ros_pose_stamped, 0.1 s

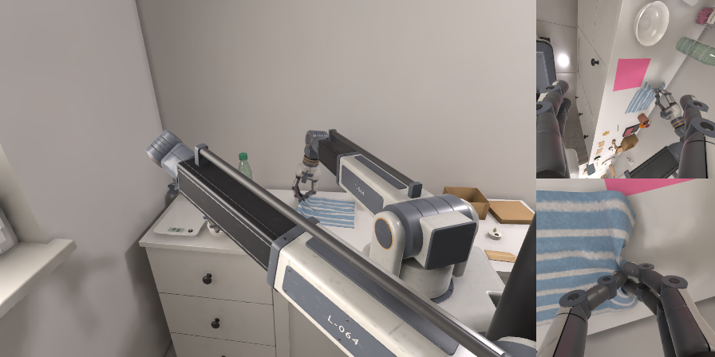R 327 -692 854, 21 -3 -98, 97 -10 22, 0, tips 0 -8 146, 12 5 147, -12 3 147. L 521 -327 1039, -21 -52 -83, 23 -85 47, 126, tips 0 75 145, 12 -74 147, -12 -74 147. Camera 242 363 1478, 18 -87 -46, -98 -18 -5
right_pose: {position: {x: 0.3265, y: -0.6915, z: 0.8543}, orientation: {x: 0.738, y: 0.666, z: 0.069, w: 0.084}}
right_gripper: {position: 0.0000}
right_thumb: {thumb_x: 0.0000, thumb_y: -0.0081, thumb_z: 0.1456}
right_index: {index_x: 0.0115, index_y: 0.0047, index_z: 0.1466}
right_middle: {middle_x: -0.0115, middle_y: 0.0034, middle_z: 0.1467}
left_pose: {position: {x: 0.5211, y: -0.3267, z: 1.0389}, orientation: {x: 0.953, y: 0.084, z: -0.131, w: 0.259}}
left_gripper: {position: 0.1261}
left_thumb: {thumb_x: 0.0000, thumb_y: 0.0751, thumb_z: 0.1455}
left_index: {index_x: 0.0115, index_y: -0.0741, index_z: 0.1465}
left_middle: {middle_x: -0.0115, middle_y: -0.0741, middle_z: 0.1465}

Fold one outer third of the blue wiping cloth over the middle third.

right_pose: {position: {x: 0.3077, y: -0.6895, z: 0.8669}, orientation: {x: 0.731, y: 0.658, z: 0.116, w: 0.136}}
right_thumb: {thumb_x: 0.0000, thumb_y: 0.0020, thumb_z: 0.1412}
right_index: {index_x: 0.0115, index_y: -0.0018, index_z: 0.1432}
right_middle: {middle_x: -0.0115, middle_y: -0.0038, middle_z: 0.1433}
left_pose: {position: {x: 0.5211, y: -0.3270, z: 1.0386}, orientation: {x: 0.953, y: 0.084, z: -0.131, w: 0.259}}
